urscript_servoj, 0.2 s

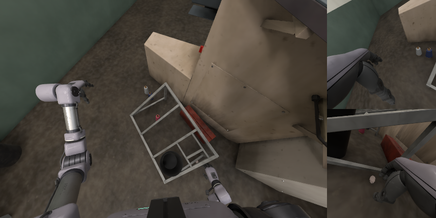R joints -42 8 59 -13 27 24, 45 -316 87, 10 12 -99, 100 -1 10, 48, tips 15 15 124, 23 78 125, 5 78 125, -14 78 121, -35 79 109. L joints 26 26 93 25 -82 2, 592 425 502, 0 0 -100, -100 0 0, 96, tips 15 12 123, 26 -105 124, 5 -106 125, -16 -106 122, -40 -102 103. Torso joints 12. Base. Camera 216 -5 1099, 36 -3 -93, -9 -100 0
servoj([-0.7243, 0.1358, 1.0333, -0.2326, 0.4634, 0.4228]) # right
rq_move(128) # right
set_thumb([0.015, 0.015, 0.124]) # right
set_index([0.023, 0.078, 0.125]) # right
set_middle([0.005, 0.078, 0.125]) # right
set_ring([-0.014, 0.078, 0.121]) # right
set_little([-0.035, 0.079, 0.109]) # right
servoj([0.4539, 0.4491, 1.6315, 0.4449, -1.4333, 0.0266]) # left
rq_move(0) # left
set_thumb([0.015, 0.012, 0.123]) # left
set_index([0.026, -0.105, 0.124]) # left
set_middle([0.005, -0.106, 0.125]) # left
set_ring([-0.016, -0.106, 0.122]) # left
set_little([-0.040, -0.102, 0.103]) # left
set_torso([0.012])
set_base([0.000, 0.000, 0.0000])

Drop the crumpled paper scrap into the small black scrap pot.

servoj([-0.7232, 0.1079, 1.0689, -0.0521, 0.4064, 0.3729]) # right
rq_move(127) # right
set_ring([-0.013, 0.078, 0.122]) # right
servoj([0.4556, 0.4488, 1.6296, 0.4445, -1.4333, 0.0257]) # left
